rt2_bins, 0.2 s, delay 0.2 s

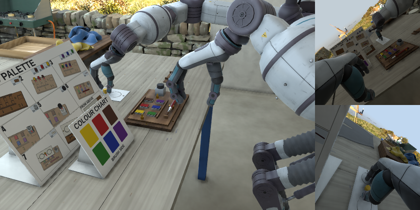R 862 148 31, -1 0 -100, 97 -26 0, 36, tips 21 30 153, 30 86 155, 6 86 155. L 421 443 193, -1 0 -100, -100 9 1, 59, tips 21 -18 153, 30 -98 155, 6 -98 155. Base. Camera 315 1128 540, 26 -84 -48, -96 -30 -1

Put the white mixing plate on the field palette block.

0 127 128 128 128 128 128 183 128 129 128 128 126 128 128 126 128 128 128 128 128 128 128 127 128 128 128 128 128 128 128 128 128 128 128 128
